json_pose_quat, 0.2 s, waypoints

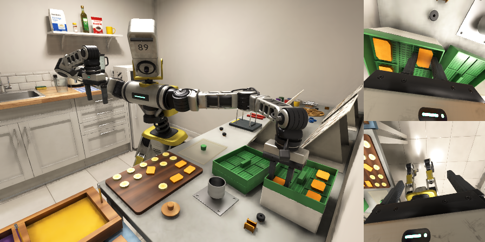R 281 -111 261, 0 0 -100, 0 -100 0, 110. L 212 693 96, 0 0 -100, -19 -98 0, 37. Base. Camera 809 716 486, -78 -52 -35, -55 83 0
{"right": {"position": [0.281, -0.111, 0.261], "rotation": [0.000, -1.000, 0.000, 0.000], "gripper": 0.110}, "left": {"position": [0.212, 0.693, 0.096], "rotation": [0.001, 0.995, -0.095, 0.001], "gripper": 0.037}, "base": [0.000, 0.000, 0.000]}

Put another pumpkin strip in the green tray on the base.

{"left": {"position": [0.212, 0.693, 0.100], "gripper": 0.048}}
